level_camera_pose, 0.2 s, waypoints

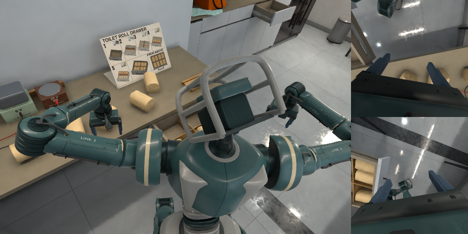R 543 784 748, 3 100 8, 94 0 -35, 98. L -243 801 645, 0 100 0, -98 0 -21, 98. Base. Camera 1727, 5 72 69, 100 -7 0
R636696437503600508594500465098 L439700411500600500402500479098 B500500500

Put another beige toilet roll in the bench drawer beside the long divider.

B505534463
